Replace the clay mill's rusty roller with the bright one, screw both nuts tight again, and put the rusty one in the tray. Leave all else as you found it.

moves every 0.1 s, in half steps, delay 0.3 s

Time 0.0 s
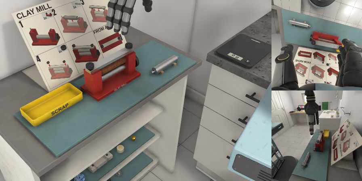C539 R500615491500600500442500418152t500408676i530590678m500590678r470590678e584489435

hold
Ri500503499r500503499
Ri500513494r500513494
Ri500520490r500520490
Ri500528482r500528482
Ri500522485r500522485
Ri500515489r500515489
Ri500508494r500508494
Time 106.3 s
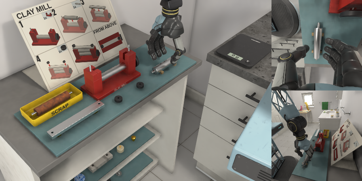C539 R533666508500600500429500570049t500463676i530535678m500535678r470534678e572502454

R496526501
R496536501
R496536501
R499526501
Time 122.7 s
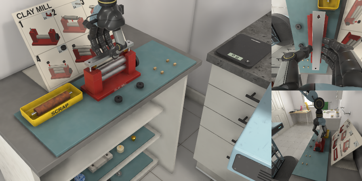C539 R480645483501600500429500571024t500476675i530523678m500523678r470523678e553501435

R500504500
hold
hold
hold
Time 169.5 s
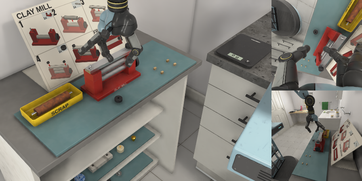C539 R489641462500600501403500523043t500466676i530624657m500532678r470623658e562492421

R496524481497404500500
R499522487499416499500
R499530493500438500500
R499550493500466500500
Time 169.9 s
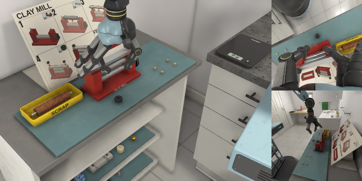C539 R488645457500600500412500453043t500466676i530624657m500532678r470623658e563494427

R499568496500488500500
R499574499
R503568500
R501558501
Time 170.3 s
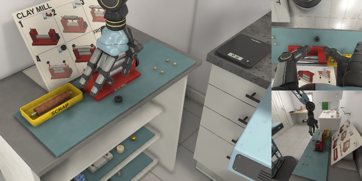C539 R487655456500600500430500429043t500466676i530624657m500532678r470623658e558498432

R500544500
R500530500
R501518499
hold
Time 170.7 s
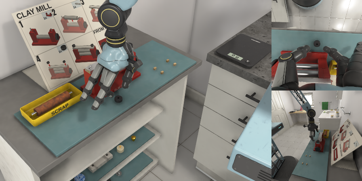C539 R487667456500600500429500429043t500466676i530624657m500532678r470623658e550504436

R500502500
hold
hold
R501508499
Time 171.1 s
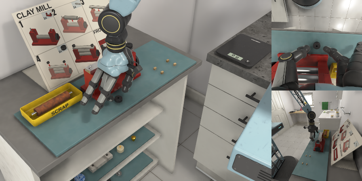C539 R487669456500600500429500429043t500466676i530624657m500532678r470623658e549505437

R501516499
R501520499
R500518500t500501500m500499500
R500514500t500504500m500495500
R500510500
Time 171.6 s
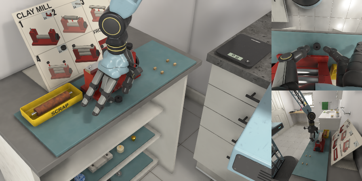C539 R488672456500600500429500429043t500466676i530624657m500532678r470623658e547506438

R500506500t500504500m500495500
Rt500504500m500495500
Rt500504500m500495500
R500498500t500504500
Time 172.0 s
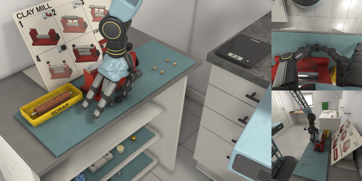C539 R488674456500600500429500429035t500469675i530624657m500528678r470623658e546507438

R500492500t500504500m500495500
R500484500t500504500m500495500
R500472500t500504500m500495500
R500464500t500502499m500496498r500501499
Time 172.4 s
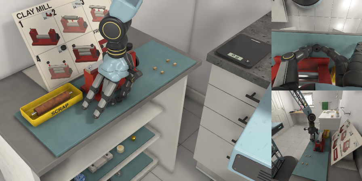C539 R487674456500600500429500429026t500473675i530624657m500523678r470623658e546507438

R499466499t500507497i500497503m500488495r500498502
R500474500t500511496i500493506m500481492r500494505
R499484501t500512496i500491507m500481493r500491507
Rt500512496i500492506m500481493r500491507
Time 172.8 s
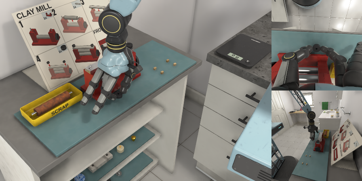C539 R488668456500600500429500429023t500475675i530624658m500521678r470622659e550504436

Ri500492506r500493505
Rt500513496i500492505r500497502
R500498500i500492505
R500488500500498500500i500492505r500501499
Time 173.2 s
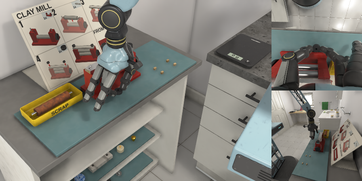C539 R487666456500600500429500429021t500475675i530614665m500520677r470610669e551503436

R500476500500490500500t500512496i500492505
R500462500500468500500i500492505
R501452501500442500500
R500444503499420501500
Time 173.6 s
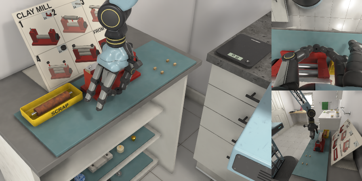C539 R487663456500600500431500427021t500476675i530605672m500520678r470604673e553502435

R497440503499408501500
R489438505500406500500e544484511
R483440508500406500500
R471444510500406500500
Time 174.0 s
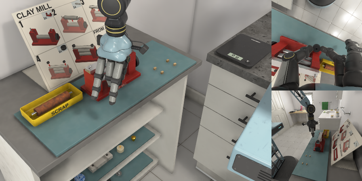C539 R487652456499600500476500403021t500476675i530599675m500520678r470603673e563498438

R461456517499406499500
R448466521499406499500
R440482527500402500500
R438492528500402500500
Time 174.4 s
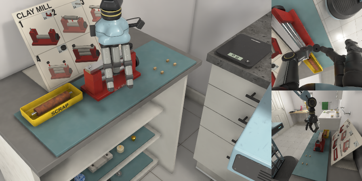C539 R482641458500600500542500409021t500476675i530599675m500520678r470603673e568497442

R443498527500408500500
R450502523500420500500e485546560
R463508516500438503500e492546562
R474514511500456503500e500546561
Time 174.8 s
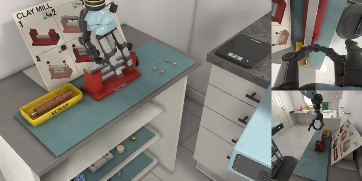C539 R470638464501600500590499456021t500476675i530599675m500520678r470603673e565505455

R486516505500478503500e501536545
R494512503500492500500e502524528
R499506499e501510513
hold
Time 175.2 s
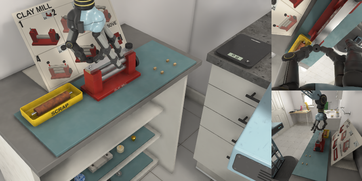C539 R464641466500600500599500489021t500476675i530599675m500520678r470603673e564514466

hold
hold
R501502501e504506507
R500506503e504512516
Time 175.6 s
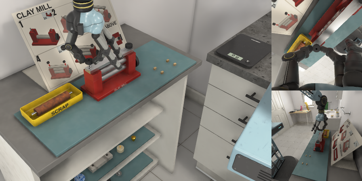C539 R463641466501600500599499489021t500476675i530599675m500520678r470603673e564516468

R500508503e505514520
R500506500e504512519
R501506499e502510511
R500506500e500506506
R499506501
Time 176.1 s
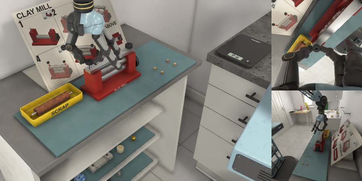C539 R463643467500600500599499489021t500476675i530599675m500520678r470603673e565518471

R500504500
hold
hold
hold
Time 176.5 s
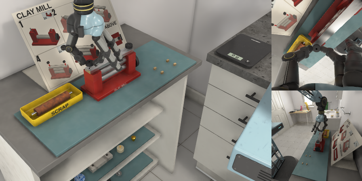C539 R463644467501600500599499489021t500476675i530599675m500520678r470603673e564519472

R500504500
R500506500
R500508500
R499506501
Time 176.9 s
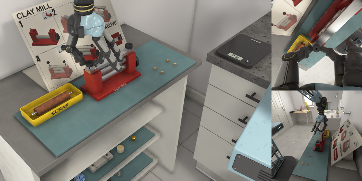C539 R463644467501600500599499489021t500476675i530599675m500520678r470603673e564519472

R499506501
R500504500501508501500
R500504500501540501500
R500504500500576500500
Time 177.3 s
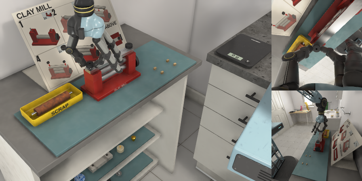C539 R464645467501600500599499489021t500476675i530599675m500521678r470603673e564520473

R500504500500596500500
R500504500500602500500
R500504500500602500500
R500502500500600500500
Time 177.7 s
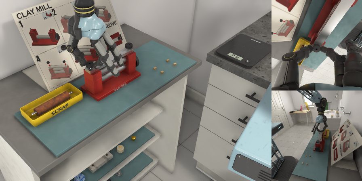C539 R464645467500600500590500456021t500476675i530599675m500521678r470603673e562516467

R501502501500600500500
R501502501500602500500
R500504503500602500500
R500502503500600500500
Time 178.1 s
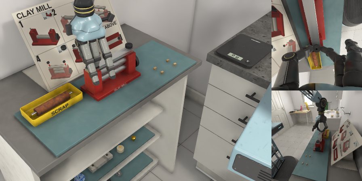C539 R464645467500600500539500408021t500476675i530599675m500520678r470603673e559511458

R501502501500600500500
R501502501500600500500
R500502503501600499500
R500502503501600499500
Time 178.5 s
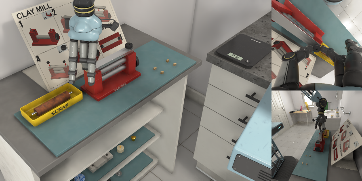C539 R463645467499600500469499405021t500476675i530599675m500521678r470603673e555507449

R500502503500600500500
R501502501500600500500
R500502500500600500500
R500504500500600500500
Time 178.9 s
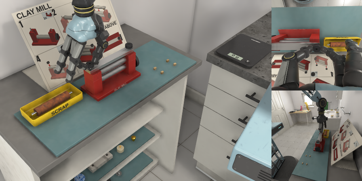C539 R463645467500600500414500448021t500476675i530599675m500520678r470603673e551505441

R500504500500600500500
R500504500500600500500
R500502500500600500500
R500502500500600500500
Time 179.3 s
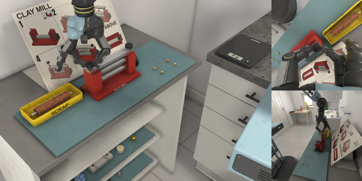C539 R463646467499600500401499517021t500476675i530599675m500520678r470603673e547504433

R500502500500600500500
R500502500500600500500e484502471
R500502500500600500500
R500502500500600500500
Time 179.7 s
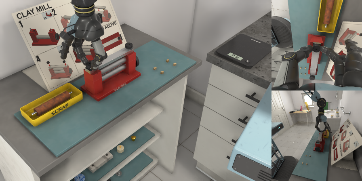C539 R463646467500600500437500577021t500476675i530599675m500520678r470603673e544504426

R499502499500600500500
R499502499500600500500
R500502500500600500500
R500504500500600500500
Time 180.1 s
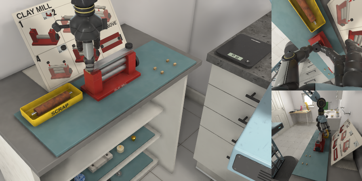C539 R463646467500600500503500600021t500476675i530599675m500520678r470603673e541504419

R499504501500598500500
R499502501499598499500
R499502499499600499500
R497502500500600500500
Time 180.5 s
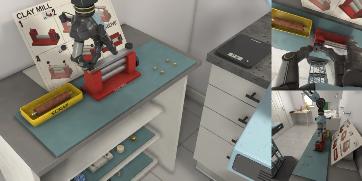C539 R463646467500600500568500573021t500476675i530599675m500520678r470603673e537505412

R499502501501600499500
R499502501501600499500
R499502501500600500500
R500502500501598501500t500511496m500481493
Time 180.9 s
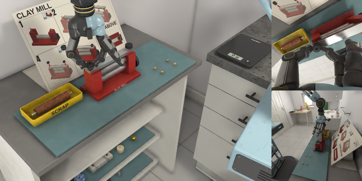C539 R464646467500600499599500512021t500476675i530599675m500521678r470603673e532508404

R499504501500578500500t500505498m500491497r500502499
R499502501501548499500t500499500m500500501r500501500
R499502501500522500500m500501500e488512481
R500502500500508500500t500499500
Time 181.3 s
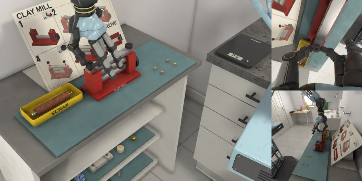C539 R464646467500600500583500445021t500476675i530599675m500521678r470603673e528511397

Rt500499500m500500499r500499501
Rt500498500i500503498m500502500r500501499
Rt500494500i500506497m500506500r500505497
Rt500493501i500515491m500507500r500513491
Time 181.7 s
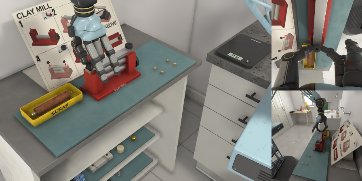C539 R463646467500600500574500432025t500475675i530599675m500523678r470603673e526512394

Rt500495501i500515490m500505500r500516488
Ri500516488m500502500r500512491
R500500500500484500500i500510492r500509493
R500500500500448500500i500509493r500509493
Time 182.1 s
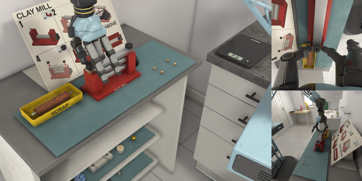C539 R463646467500600500574500433036t500470675i530609670m500529678r470611668e526512394

R501500501500416500500i500505495r500505496
R501498501500402500500r500505496
R500498500500400500500i500502498
R499498499500400500500
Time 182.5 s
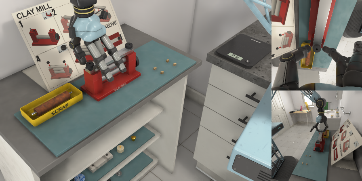C539 R463646467500600500587500452038t500468676i530622659m500530678r470620661e528511398

R500500500500402500500r500502498
R499500501499402501500
R500500500499402501500r500503497
R500500500500400500500
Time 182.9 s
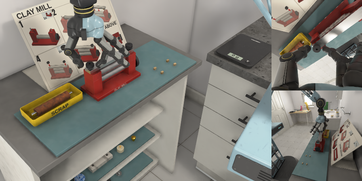C539 R463646467501600500598499521038t500468676i530625656m500530678r470623659e533507405

R501500499500400500500
R501498499500400500500
R501500501499402501500
R501500501499402501500
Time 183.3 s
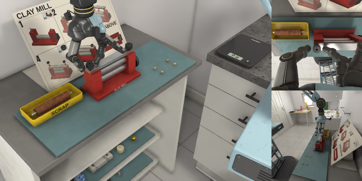C539 R463646467501600501560499580038t500468676i530625657m500530678r470622659e537506413

R501500501500402500500
R501498501500400500500
R500498500500400500500
R500500500500402500500
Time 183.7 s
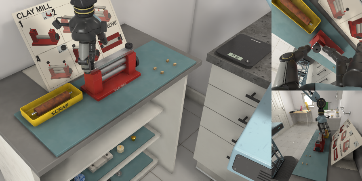C539 R463646467500600500494500600038t500468676i530625657m500530678r470622659e541504420

R500500500500402500500
R500500500499402499500
R501500501499402499500
R501500501500400500500
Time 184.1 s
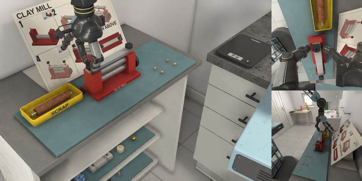C539 R463646466500600501430499571038t500468676i530625657m500530678r470622659e545504427

R500500500500400500500
R500500500500402500500
R500500500500402500500
R501500501497402500500
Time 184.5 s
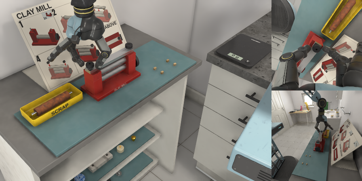C539 R463646467500600501400500508038t500468676i530625657m500530678r470622659e548505435

R501500501499400499500
R500502500500400500500
R499500499500402500500
R500498500500402500500
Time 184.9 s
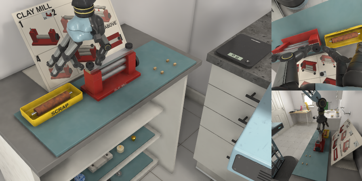C539 R464646467500600500419500441038t500468676i530625657m500530678r470622659e552506443

R499500501500402500500
R500502500500400500500
R500500500500400500500e520518550
R501500501499402499500
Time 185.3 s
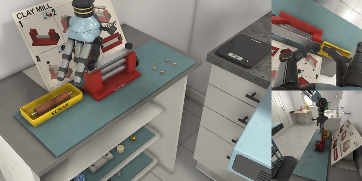C539 R463646467500600500477500403038t500468676i530625657m500530678r470622659e555508450

R501500501499402499500
R500500500499402501500
R501500499499402501500
R501500501500402500500
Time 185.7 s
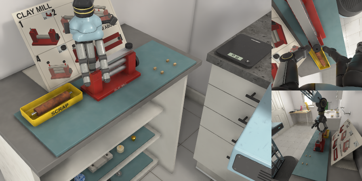C539 R463646467501600500546500411038t500468676i530625657m500530678r470622659e559512460

R500502500500404500500t500502500m500499500r500502498
R499500499500428500500t500505500m500495500
R499500499500460500500
R499500499500486500500t500505500m500495500r500503497
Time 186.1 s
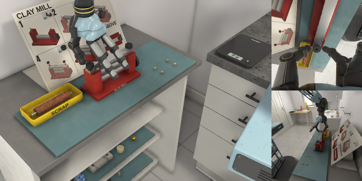C539 R463646467500600500593500463038t500468676i530625657m500530678r470622659e562517469

Rt500505500m500495500
Rt500505500m500495500
R501498501500500500500t500505500m500501500
R500500500t500501500m500499500
